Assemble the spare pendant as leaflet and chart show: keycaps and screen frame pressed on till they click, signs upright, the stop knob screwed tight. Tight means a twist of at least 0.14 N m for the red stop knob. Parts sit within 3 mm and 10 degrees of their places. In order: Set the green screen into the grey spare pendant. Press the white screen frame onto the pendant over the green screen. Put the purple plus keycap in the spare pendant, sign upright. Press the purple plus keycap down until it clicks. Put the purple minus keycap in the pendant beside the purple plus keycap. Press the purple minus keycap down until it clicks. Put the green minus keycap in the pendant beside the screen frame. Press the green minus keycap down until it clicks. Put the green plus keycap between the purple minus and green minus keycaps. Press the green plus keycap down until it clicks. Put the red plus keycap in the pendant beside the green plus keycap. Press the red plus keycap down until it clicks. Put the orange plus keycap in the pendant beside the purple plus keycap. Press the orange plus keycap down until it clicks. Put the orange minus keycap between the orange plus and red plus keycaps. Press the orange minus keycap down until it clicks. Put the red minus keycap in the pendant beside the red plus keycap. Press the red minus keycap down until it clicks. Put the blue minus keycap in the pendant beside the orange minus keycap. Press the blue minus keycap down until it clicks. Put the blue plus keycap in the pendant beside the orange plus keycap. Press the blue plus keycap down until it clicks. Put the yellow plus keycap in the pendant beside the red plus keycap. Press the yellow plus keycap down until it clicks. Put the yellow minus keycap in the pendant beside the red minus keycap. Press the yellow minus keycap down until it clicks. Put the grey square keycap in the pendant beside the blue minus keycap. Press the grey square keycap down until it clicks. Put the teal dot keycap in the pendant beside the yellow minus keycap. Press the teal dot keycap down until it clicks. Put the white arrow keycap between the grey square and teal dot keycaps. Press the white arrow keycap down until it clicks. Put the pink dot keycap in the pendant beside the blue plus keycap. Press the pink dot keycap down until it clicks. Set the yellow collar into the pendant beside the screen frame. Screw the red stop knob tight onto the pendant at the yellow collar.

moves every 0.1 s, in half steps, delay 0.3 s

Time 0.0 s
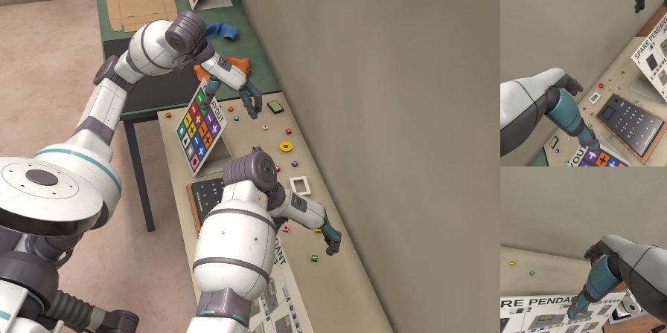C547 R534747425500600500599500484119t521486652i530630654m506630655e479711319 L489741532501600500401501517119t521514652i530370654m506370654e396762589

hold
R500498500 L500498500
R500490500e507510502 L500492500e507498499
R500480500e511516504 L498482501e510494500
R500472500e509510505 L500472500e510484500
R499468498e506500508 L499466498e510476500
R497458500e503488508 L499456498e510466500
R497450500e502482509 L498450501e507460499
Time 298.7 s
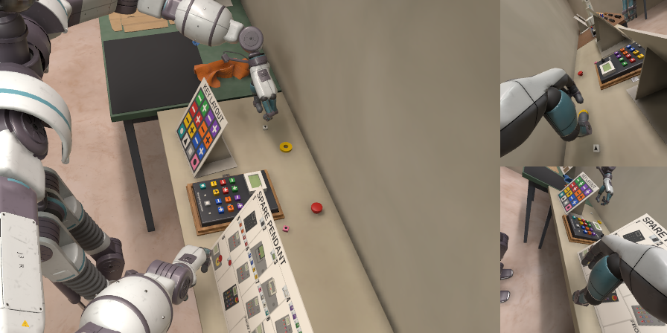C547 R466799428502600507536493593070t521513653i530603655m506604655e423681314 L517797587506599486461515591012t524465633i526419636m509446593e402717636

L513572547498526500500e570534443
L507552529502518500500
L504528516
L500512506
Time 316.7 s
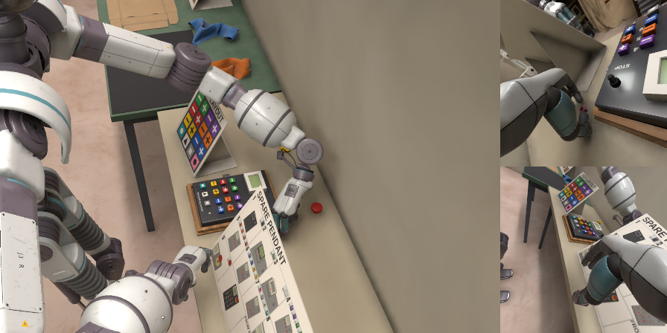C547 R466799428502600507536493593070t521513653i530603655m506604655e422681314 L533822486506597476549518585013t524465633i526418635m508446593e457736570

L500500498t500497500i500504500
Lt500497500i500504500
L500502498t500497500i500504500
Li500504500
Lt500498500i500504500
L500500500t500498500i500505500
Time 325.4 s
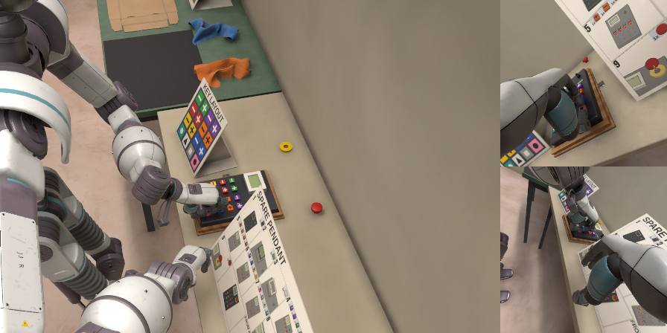C547 R466799428502600507536493593070t521513653i530603655m506604655e422681314 L475812494513597522406519472003t524460633i527427635m508444578e394779578

hold
L500502500
hold
Lt502492497i501506498
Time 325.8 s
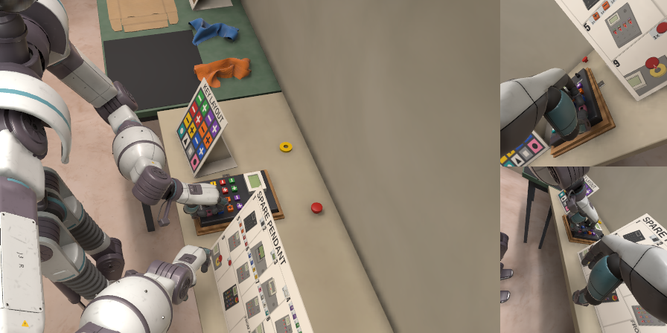C547 R466799428502600507536493593070t521513653i530603655m506604655e422681314 L475813494513597522406519472003t524460633i527427635m508444578e394779578

Lt500497499i500502499
Lt500501500i500499500
hold
L500498500t500502500i500499500
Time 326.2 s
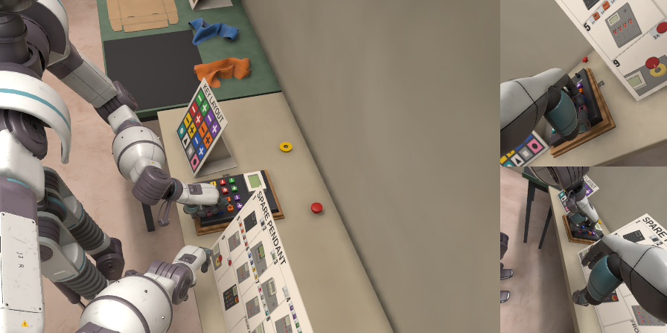C547 R466799428502600507536493593070t521513653i530603655m506604655e422681314 L475813494513597522406519472003t524460633i527427635m508444578e393779578

L500494500i500498500
L502490500t500503500i499496500e508496502
L504486501498500500500t500504500i499494500m500501504e509496506
L505484503494500499500t500502500m500502508
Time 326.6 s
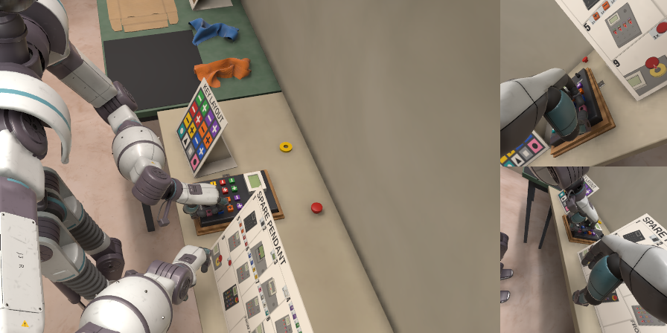C547 R466799428502600507536493593070t521513653i530603655m506604655e422681314 L475812494513597522406519472005t524461633i527426635m508444578e393780578

L513490507486500497500m500501510
L519496513481500493500m500501509
L521502514481500493500m500500506
L518504511483500494500m500500504
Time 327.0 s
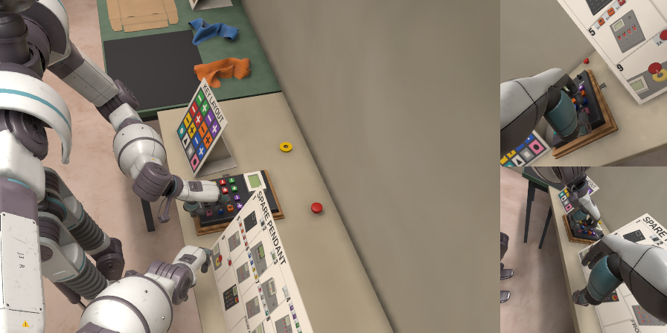C547 R466799428502600507536493593070t521513653i530603655m506604655e422681314 L476809495514597518406519471010t524464633i526420635m508446586e394779580

L511508507489500495500
L503514503
L500518500
L500520500e500498502
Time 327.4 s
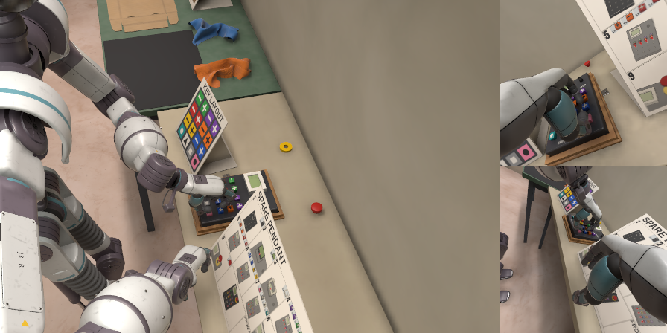C547 R466799428502600507536493593070t521513653i530603655m506604655e422681314 L480810497518598507407519469010t524464633i526420635m508446592e390777585

Lt501501502
L503516503
Lt502503504
Lt502503505
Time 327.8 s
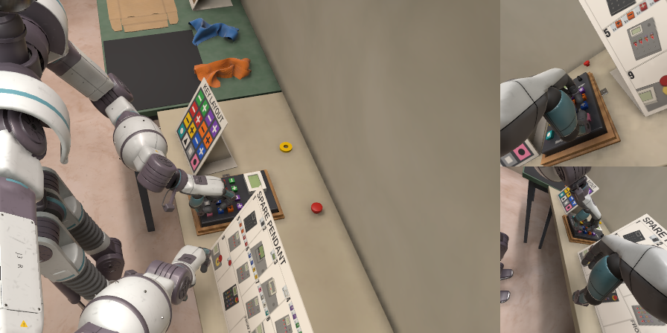C547 R465799428502600507536493593070t521513653i530603655m506604655e422681314 L480811496518598506407519469008t523462630i526420635m508446592e389777585

L503514503t502504505
L503502503t502504505
L503488503t502508505i500498500
L503480503t502512504i499494500
L507470506502504499500t501515502i499491500
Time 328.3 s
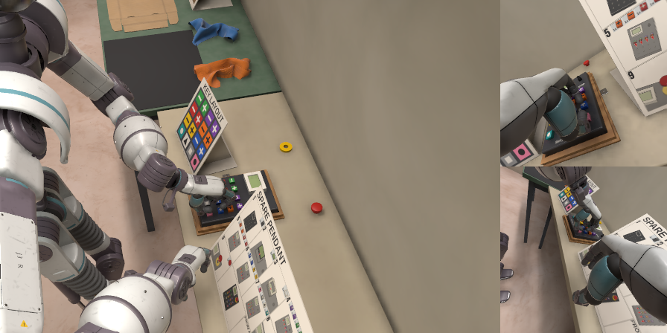C547 R465799428502600507536493593070t521513653i530603655m506604655e422681315 L480811496518598506407518469008t524461631i526420635m508446592e390777586

L523452522502518499500t499510499i498490501e526466546
L543438542502536500500t498505499i498492502
L561440561502550500500i499495502
L567450568501558502500
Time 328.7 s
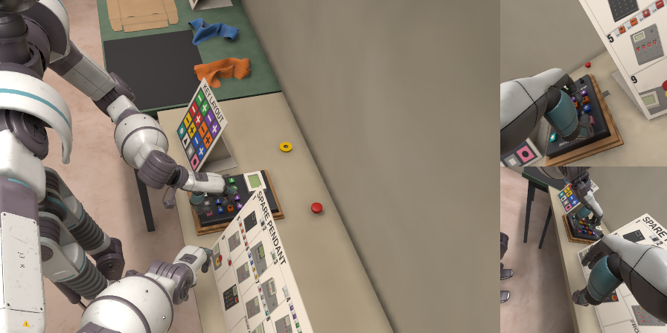C547 R466799428502600507536493593070t521513653i530603655m506604655e422681314 L481806497518598506406519471025t526475636i525413635m508446592e392775589

L571462571501562502500e523384621
L573468570501564502500e524378611
L573480570501564502500e523376597
L573490570499564504500
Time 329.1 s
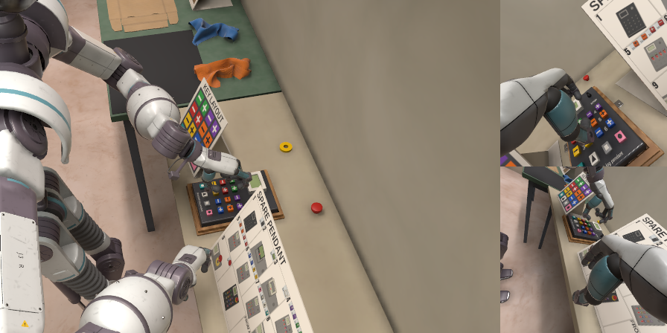C547 R466799428502600507536493593070t521513653i530603655m506604655e422681314 L492796507519598504402519501031t524478635i524407637m508446592e397761605

L567500568499560504500
L561508563499554504500
L555512559499548504500
L551516560501542502500
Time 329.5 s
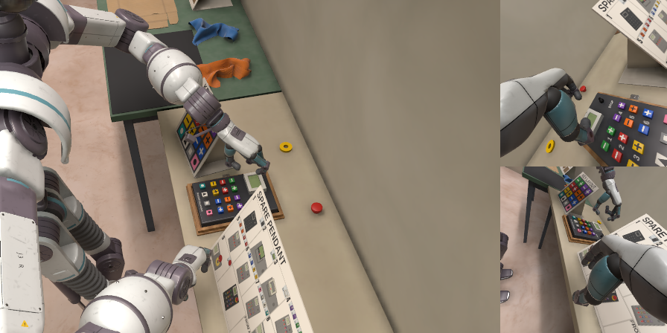C547 R466799428502600507536493593070t521513653i530603655m506604655e422681314 L508792522517599498414516549031t524478635i524406637m508446592e405732627

L549522560503538503500
L546528563504536501500
L546532571506536501500
L545538582506536500500
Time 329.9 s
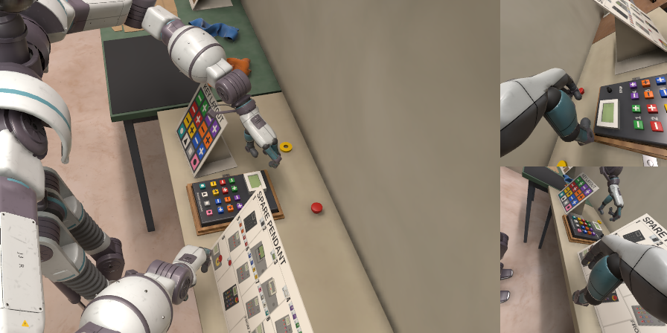C547 R466799428502600507536493593070t521513653i530603655m506604655e422681314 L518795534514599495435513575031t524478635i524406637m508446592e414717631

L545544590509534498500
L543550600509530496500
L538554602510524494500
L533554597510520494500e517520480
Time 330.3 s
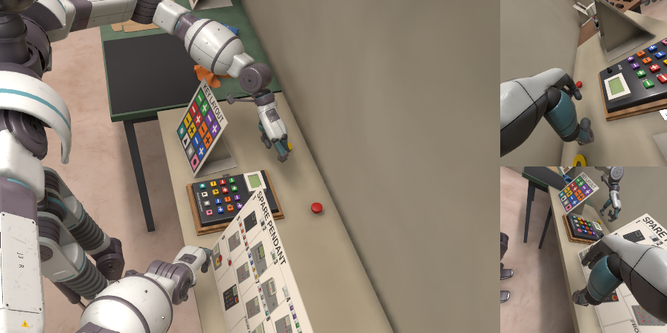C547 R466799428502600507536493593070t521513653i530603655m506604655e422681314 L527801547513599495453510588031t524478635i524406637m508446592e418716629

L525552581510514494500
L520542561508510494500
L510530535
L502516515
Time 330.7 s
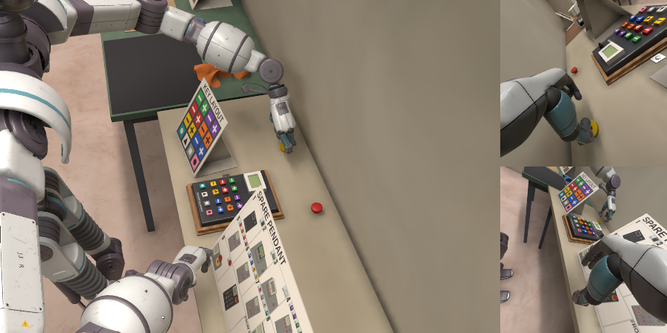C547 R466799428502600507536493593070t521513653i530603655m506604655e422681314 L535811568516599498470506595031t524478635i524406637m508446592e421722624

L500508502
hold
L500502500502500500500
hold
